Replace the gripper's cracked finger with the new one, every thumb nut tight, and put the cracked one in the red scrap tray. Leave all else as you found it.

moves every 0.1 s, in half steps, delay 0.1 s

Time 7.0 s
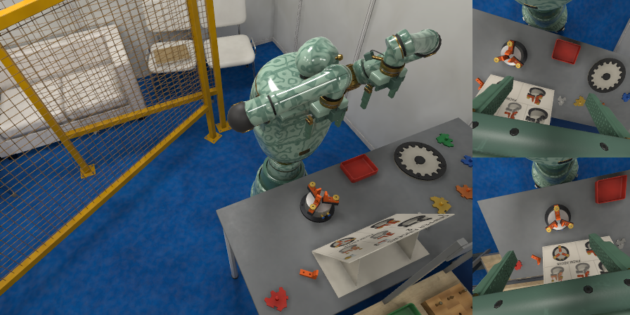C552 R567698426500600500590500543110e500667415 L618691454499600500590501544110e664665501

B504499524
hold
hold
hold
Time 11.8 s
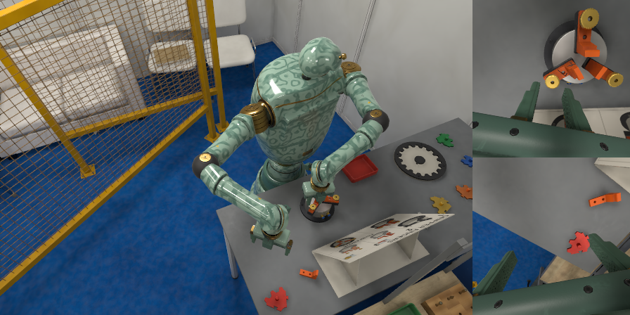C552 R517763352500600500592500460110e465709402 L569780403500600500599500513035e620714450

L502534501
L502528501
L499518502
hold
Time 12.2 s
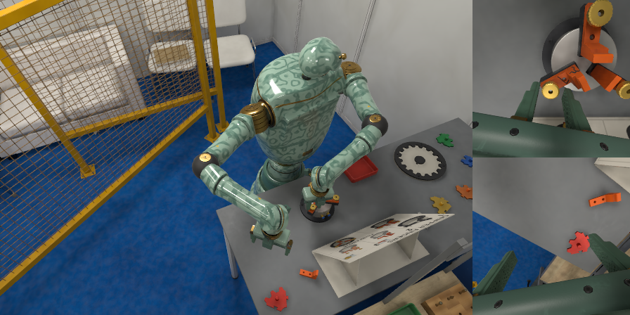C552 R517763352500600500592500460110e465709402 L569788403500600500599500515035e621719450

hold
L502498501500500500478
hold
L502498501
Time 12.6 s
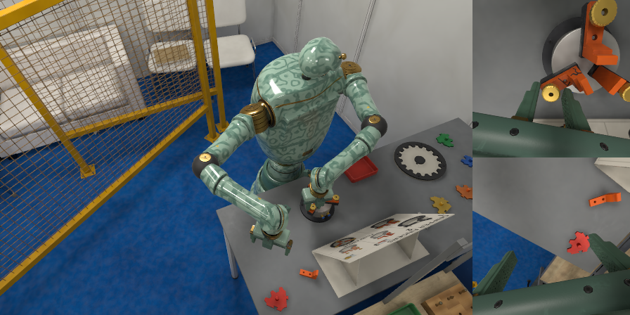C552 R517763352500600500592500460110e465709402 L569789403499600500599501515025e621720450

hold
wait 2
L502498501501456498500
L502498501501412498500
L502498501501390498500e506516502
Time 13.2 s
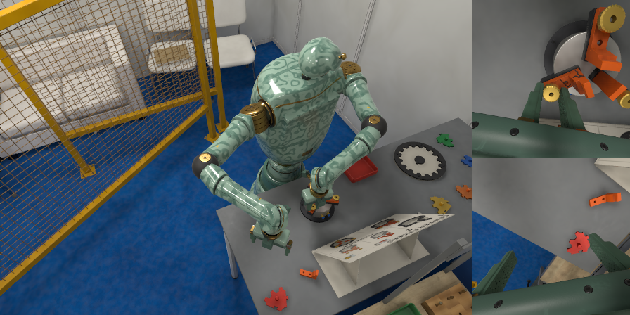C552 R517763352500600500592500460110e465709402 L569789403500600500594500534024e621720450

L502498501501390498500
L502498501501390498500
L502498501501388498500
L500498500503390500500
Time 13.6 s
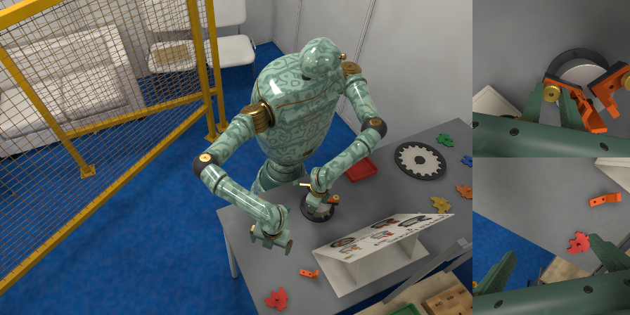C552 R517763352500600500592500460110e465709402 L569789403500600499542501591024e622723450

L500496500503388500500e500518503
L501496498503390500500
L501496498502390501500
L501496498500388500500
